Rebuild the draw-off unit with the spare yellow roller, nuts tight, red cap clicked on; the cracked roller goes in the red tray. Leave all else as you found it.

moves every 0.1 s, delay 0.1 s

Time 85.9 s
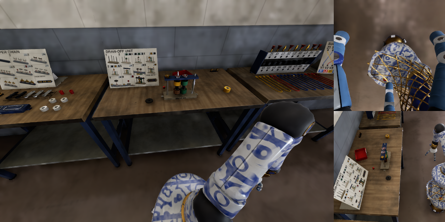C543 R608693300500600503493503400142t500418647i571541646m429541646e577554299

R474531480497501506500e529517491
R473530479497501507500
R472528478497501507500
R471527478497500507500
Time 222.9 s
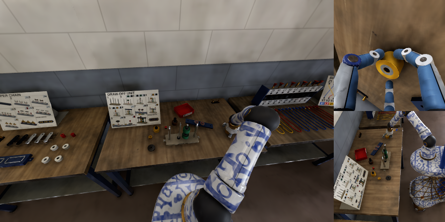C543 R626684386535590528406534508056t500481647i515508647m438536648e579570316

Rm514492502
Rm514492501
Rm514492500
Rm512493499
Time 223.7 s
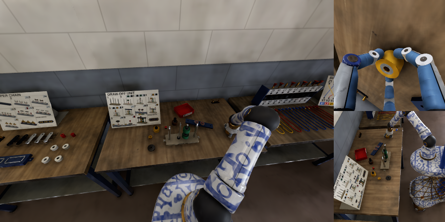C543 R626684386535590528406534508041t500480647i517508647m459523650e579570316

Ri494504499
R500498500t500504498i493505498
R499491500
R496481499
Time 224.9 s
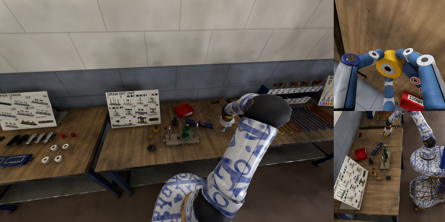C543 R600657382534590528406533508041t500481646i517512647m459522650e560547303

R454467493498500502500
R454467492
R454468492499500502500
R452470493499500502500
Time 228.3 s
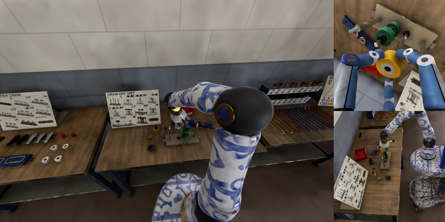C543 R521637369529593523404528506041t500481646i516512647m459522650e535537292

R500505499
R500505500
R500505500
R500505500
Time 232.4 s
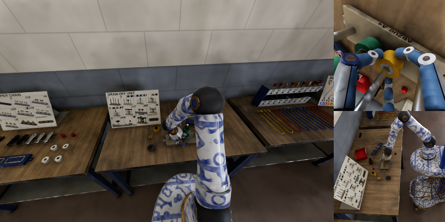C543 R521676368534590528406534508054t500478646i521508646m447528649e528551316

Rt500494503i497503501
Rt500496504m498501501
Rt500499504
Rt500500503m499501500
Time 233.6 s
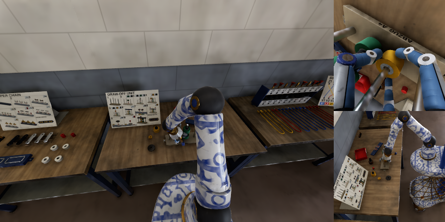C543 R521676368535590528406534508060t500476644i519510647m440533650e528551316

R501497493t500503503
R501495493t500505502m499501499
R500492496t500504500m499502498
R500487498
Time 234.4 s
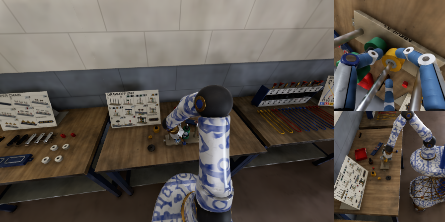C543 R522665365534590528406534508059t500479647i519510647m439535647e530543305

R501455499
R500455500
R499455500
R500456503499502500500
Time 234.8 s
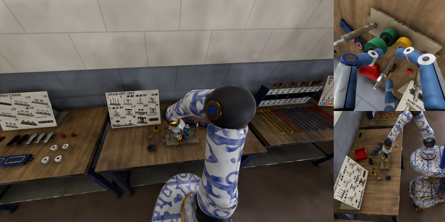C543 R522646365534589528406534508059t500479646i519510647m439535647e531537291

R500459508500505502500
R499468520501510506500
R499483534501517510500
R499496547501523513500e512516542
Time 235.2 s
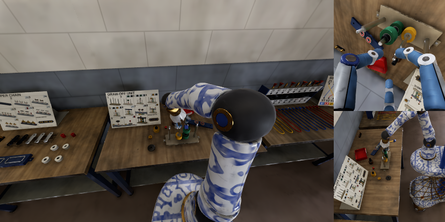C543 R521631371532591526406528518059t500479646i519510647m438535647e533537292

R499502553501527515500
R499507553501530516500
R498515552500532515500
R498525549499532514500
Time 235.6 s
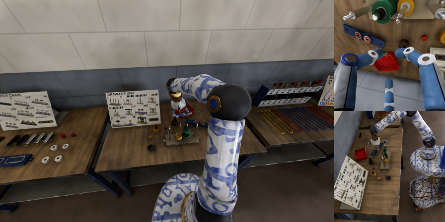C543 R520633392520597514417508556059t500479646i519510647m438535647e537549314

R499533544499531513500
R499536540498530511500
R499534535497527510500
R499529528497522508500
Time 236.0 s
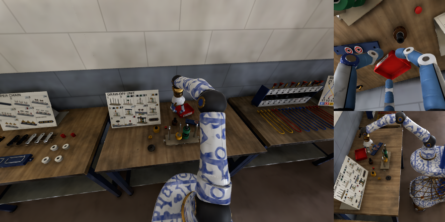C543 R519646409507600504449500586059t500479646i519510647m439535647e536568332

R500521519498516505500
R500513512499509503500
hold
R500501501501501500500
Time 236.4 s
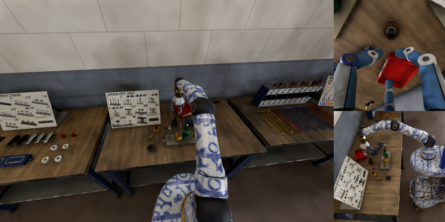C543 R519654417500600499467501595059t500479646i519510647m439535647e535579338

hold
hold
R498507497t500485500i513508500m530483500
R495514495
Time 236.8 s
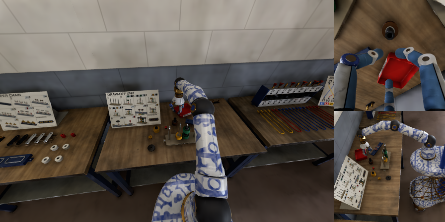C543 R518654417500600500468500595059t500479647i519510647m439535647e535578338

R492523492
R491529491
R494528494m504498499
R497525497
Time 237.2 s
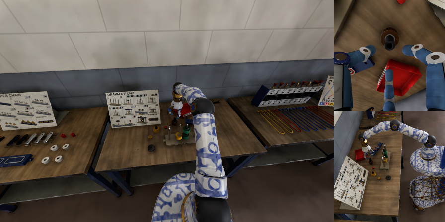C543 R515665413500600500468500595057t500464647i531518647m468518647e535578338

R499518499
R500512500
R500506500
hold
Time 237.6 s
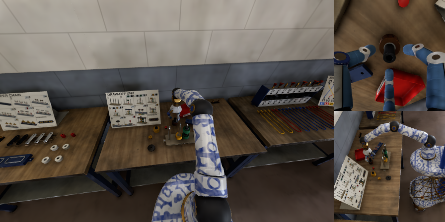C543 R515672413500600500468500595056t500464647i531518647m469518646e535581339

hold
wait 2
Rt500503500i497498500m502499500
Rt500508500i492496500m507496500
Rt500512500i489494500m510494500
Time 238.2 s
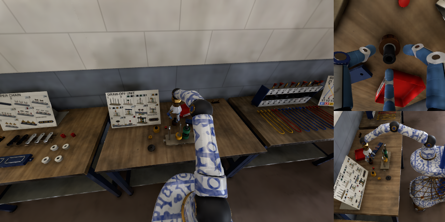C543 R515672413500600500468500595051t500467647i529517647m470517647e535580339

Rt500512500i489494500m510494500
Rt500512500i489493500m510494500
Rt500502499i497498499m502499499
Rt500505498i492495497m507496497
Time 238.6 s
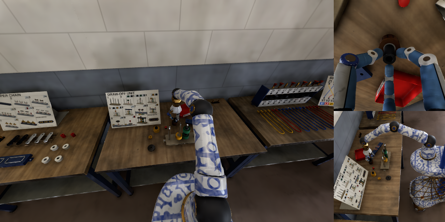C543 R515672413500600500468500595025t500480647i517510647m481511647e535580339

Rt500503500i497498500m503498500
Rt500503501m503499501
Rt500498501i501500500m498501501
Rt500502498i494497496m504498497
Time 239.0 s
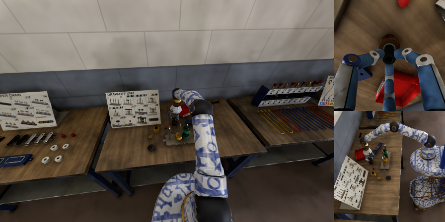C543 R515672413500600500468500595022t500481647i516509647m483510647e535580339

Rt500507496i489494493m509495495
Rt500506497i492495496m507496496
Ri493496497
hold
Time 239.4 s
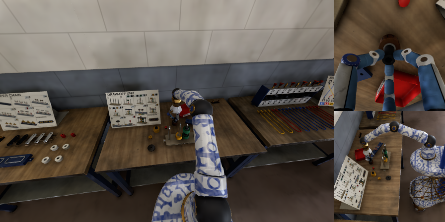C543 R515672413500600500468500595019t500482646i514508645m484509645e535580339

hold
Rm506497498
hold
R500499500
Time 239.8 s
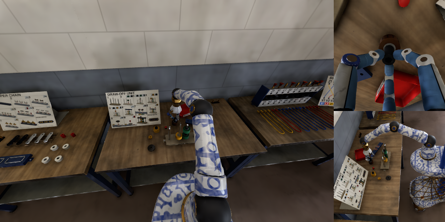C543 R515672413500600500468500595019t500482646i514508645m484509645e535580339

R500492500
R500483500
R501471499
R501461499
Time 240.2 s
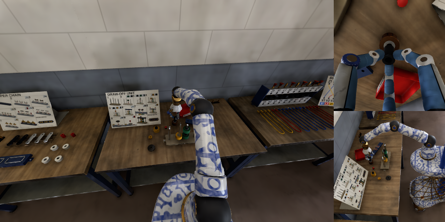C543 R515665413500600500468500595019t500482646i514508645m484509645e535577338

R501455496
R501456492500499500500t500506497i492495496m508496496
R501455484499498500500t500507497i491494495m509496495e507474482
R502455475499497500500i489493494m510495494e509468476
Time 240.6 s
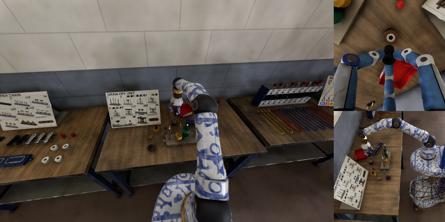C543 R515646410500600501467499594019t500482645i514508645m484509645e536568332

R503455470500496500500t500507497m510495495
R504458467499496500500
R504463462499496500500m509495496
R505472457499496500500
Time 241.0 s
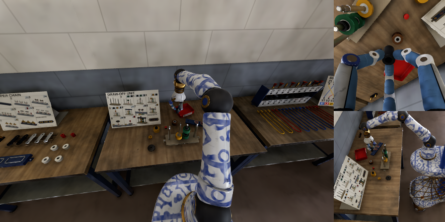C543 R517629396500600501461499592019t500482645i514508645m485509645e539553318

R505483452499496500500
R505493452499496500500
R504501460
R503505470498498500500
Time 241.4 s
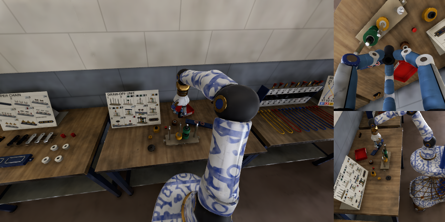C543 R519625377500600502457498590019t500482645i514508645m485509645e539541300

R502510483
R501513493
R500509499t500504498i493496497m505497498
R500503500
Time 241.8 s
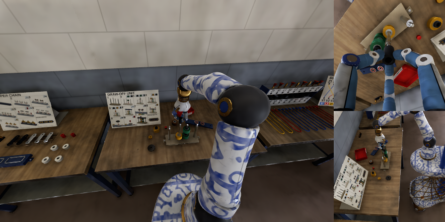C543 R519629372500600500456500590019t500482645i514508645m484509645e539540298

hold
hold
R500500500
R500502500
R500504500
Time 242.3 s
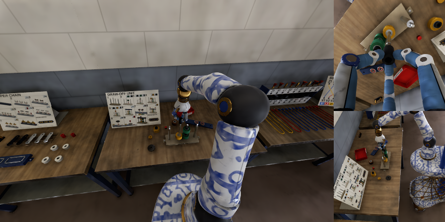C543 R519629372500600500456500590019t500481645i514508645m484508645e539540298

R500505500
R500506500
R500506500
R500506500
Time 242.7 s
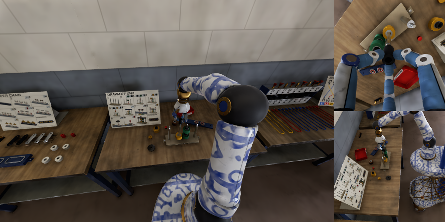C543 R519632372500600500456500590019t500481645i514508645m484508645e539540299

R500505500
R500505500
R500506500
R500506500
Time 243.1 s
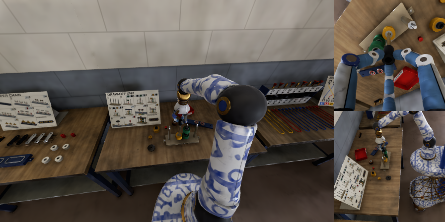C543 R519634372500600500456500590019t500481645i514508645m484508645e540541300

R500505500
R501505500
R501506500
R500506500
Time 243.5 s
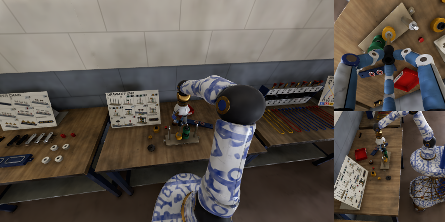C543 R519636373500600500456500590019t500481645i514508645m484508645e540541301

R500505500
R500504500
R500503500
hold
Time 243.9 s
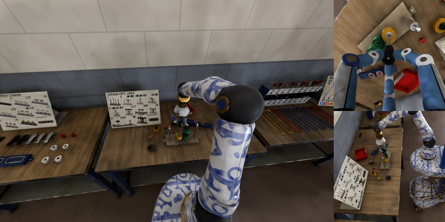C543 R519639373500600500456500590019t500481645i514508645m484508645e540542301

hold
hold
R500508500
R500517500
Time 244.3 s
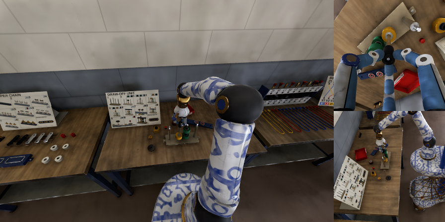C543 R519640373500600500456500590019t500481645i514508645m484508645e540542302

R500524500
R500526500
R500527500i492495496m507498497
R500527500t500506498i491495495m508497496
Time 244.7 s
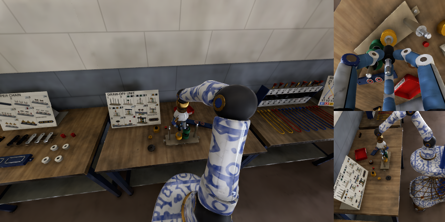C543 R519651373500600500456500590019t500481645i514508645m484508645e540545307

R500526500t500504498i493496496m506498497
R500523500t500505498i491495495m507497497
R500518499t500506498m508497497
R500511500
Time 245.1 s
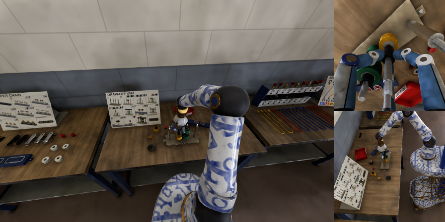C543 R519661372500600500456500590019t500481645i514507645m484509645e541548312

R501505500
hold
hold
hold
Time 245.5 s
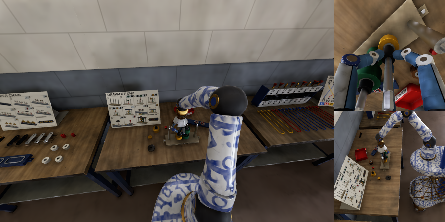C543 R520662372500600500456500590019t500481646i514508645m484509645e541548312

Rt500503499i495497498m504498499
R500500500t500500499i499500500m500499500
Rt500499500i501500500m499500500
R500499500t500498500i501501500m499501500
R500498500t500498500i502501499m498502499
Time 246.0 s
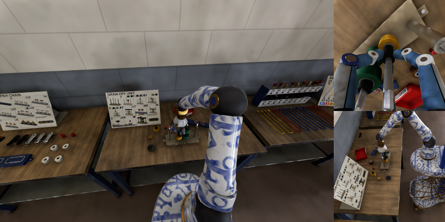C543 R520662372500600500456500590022t500480646i516508646m483509646e541548312

R500495500t500497500i502501500m498502500
R500489500t500491500i509505500m492505500
R500481500t500486501i514509501m487508501e503494490
R500470499t500484501i516510501m485509501e502491485
